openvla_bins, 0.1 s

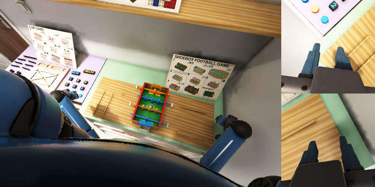R 478 162 739, 28 6 96, 83 49 -27, 44. L -434 22 816, -18 1 98, 93 -31 17, 32. Base. Camera 923, 0 -48 -88

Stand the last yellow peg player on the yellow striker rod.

done
